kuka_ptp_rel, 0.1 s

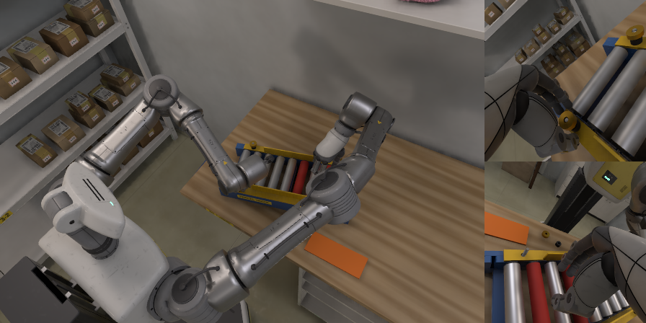R joints 94 44 -111 41 -38 110 29, 666 -266 156, 0 0 -100, -94 34 0, 36, tips 14 24 134, 25 77 135, 7 76 135, -11 43 71. L joints 105 21 -92 113 106 -103 -167, 485 -13 95, 0 0 -100, -9 -100 0, 38, tips 14 -23 134, 26 -78 135, 7 -78 135, -11 -43 71. Torso joints 630. Base. Camera 59 -505 1103, 41 43 -80, 59 -80 -12

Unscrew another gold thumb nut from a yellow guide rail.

R: GRIP(36.0)
L: GRIP(30.6)
L: SET_thumb({thumb_x 1.0, thumb_y -1.0, thumb_z 0.0})
L: SET_middle({middle_x 0.0, middle_y 1.4, middle_z 0.7})
